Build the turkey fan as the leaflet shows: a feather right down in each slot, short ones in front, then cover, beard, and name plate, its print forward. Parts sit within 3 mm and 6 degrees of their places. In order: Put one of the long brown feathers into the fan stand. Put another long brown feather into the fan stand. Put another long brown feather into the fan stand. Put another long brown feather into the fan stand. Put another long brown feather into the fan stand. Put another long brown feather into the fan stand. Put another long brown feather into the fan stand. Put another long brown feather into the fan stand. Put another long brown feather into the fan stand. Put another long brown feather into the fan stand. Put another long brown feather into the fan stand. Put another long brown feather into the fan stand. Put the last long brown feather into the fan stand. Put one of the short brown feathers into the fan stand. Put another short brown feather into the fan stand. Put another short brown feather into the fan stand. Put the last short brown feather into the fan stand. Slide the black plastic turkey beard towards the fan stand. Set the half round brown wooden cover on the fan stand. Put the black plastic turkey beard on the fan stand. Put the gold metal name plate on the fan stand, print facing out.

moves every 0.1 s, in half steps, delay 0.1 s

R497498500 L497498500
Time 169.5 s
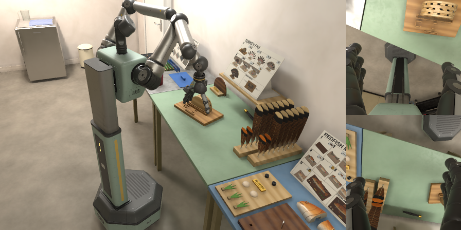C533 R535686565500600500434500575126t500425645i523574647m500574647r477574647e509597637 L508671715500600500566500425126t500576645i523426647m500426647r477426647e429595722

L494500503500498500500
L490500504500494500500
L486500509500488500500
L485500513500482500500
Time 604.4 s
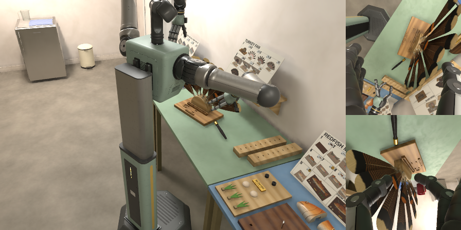C533 R583712615482581556406501467036t500472645i523599632m500526647r477602629e599636503 L511634691500600499556500583126t500576645i523426647m500426647r477426647e435563685

R497486497 L497488500
R497496500
hold
L496496499
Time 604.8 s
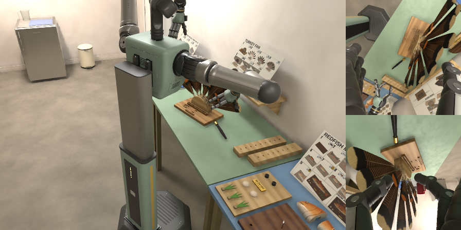C533 R583710615482581556406501467036t500472645i523599632m500526647r477602629e600632503 L511632691500600499556500583126t500576645i523426647m500426647r477426647e435559686

hold
hold
B500503497
B501510489
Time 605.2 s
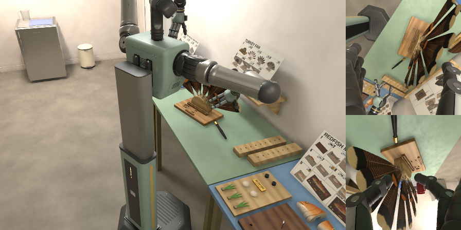C533 R583710615482581556406501467036t500472645i523599632m500526647r477602629e600632503 L511632691500600500556500583126t500576645i523426647m500426647r477426647e435559686

B503520479
R493496504 B505530470
B506539461
B507546454
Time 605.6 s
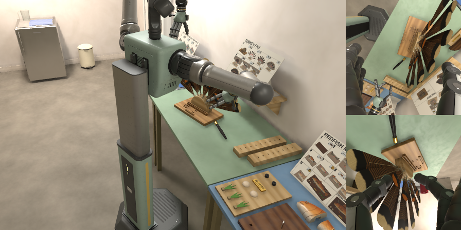C533 R580710614486581557404501474036t500472645i523599632m500526647r477602629e590632502 L513632695500600500562500578126t500576645i523426647m500426647r477426647e436559694

B508553447
B510558441
B511562436
B512565432
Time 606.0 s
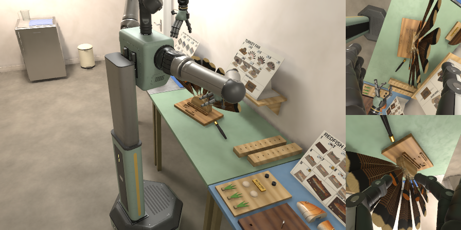C533 R568710617497581559400502492036t500472645i523599632m500526647r477602629e556632504 L518632708500600500576500565126t500576645i523426647m500426647r477426647e444559723

B512567430
B512567431
B512568430
B512565433
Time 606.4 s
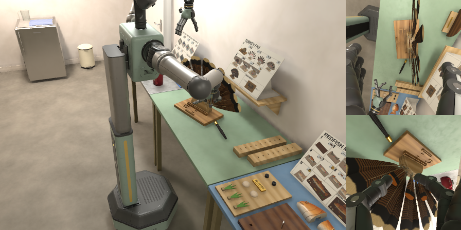C533 R559710620508581558401501511036t500472645i523599632m500526647r477602629e530632510 L527632719500600500587500550126t500576645i523426647m500426647r477426647e454559744

B511561437
B509557442
B508551448
B507542457
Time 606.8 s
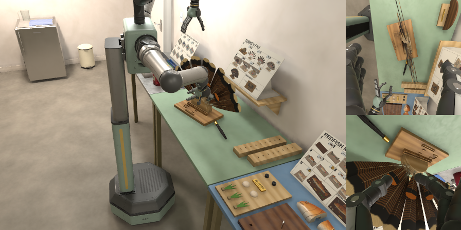C533 R550710625518581555404502529036t500472645i523599632m500526647r477602629e500632523 L537632729500600499594501533126t500576645i523426647m500426647r477426647e471559767

B505534465
B503526473
B502516483
B501507492
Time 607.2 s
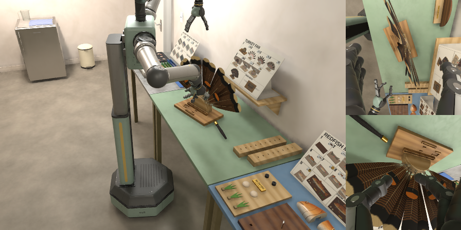C533 R546710629524581553408502538036t500472645i523599632m500526647r477602629e484631533 L543632733500600499597501524126t500576645i523426647m500426647r477426647e482559779

hold
hold
hold
hold
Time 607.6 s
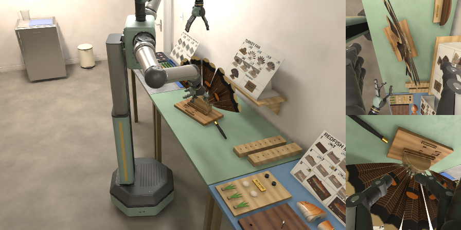C533 R545710628524581554408501539036t500472645i523599632m500526647r477602629e482631534 L543632732500600500597500523126t500576645i523426647m500426647r477426647e483559780

hold
L502504510
L506508511500498497500t500498500i500502500m500502500r500502500
L513514513501498493500t500497502i500502501m500502501r500502501
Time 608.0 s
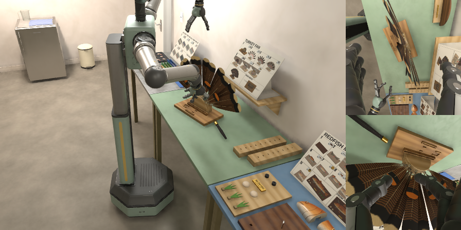C533 R545710628524581553408502539036t500472645i523599632m500526647r477602629e482631534 L544633733500600500597500523126t500576645i523426647m500426647r477426647e484559780

L519518518503496491500t500488504i500506502m500506502r500506502
L524524524503494491500t500498500i500502500m500502500r500502500
L530530529503494489500t500496498i500505499m500505499r500505499
L537538536504494487500t500498498i500502499m500502499r500502499
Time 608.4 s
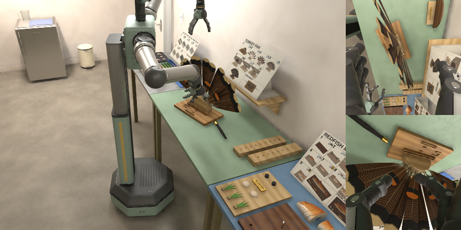C533 R545710628524581553408501539036t500472645i523599632m500526647r477602629e482631534 L549637737506600502596494526121t500569647i523431648m500431648r477431648e485561782

L543544542505492486500t500498498i500503499m500503499r500503499
L547550543505492483500t500496499i500505499m500505499r500505499
L552556545505492483500t500493500i500509500m500509500r500509500e517524517
L552560547504492484500t500491500i500510500m500510500r500510500
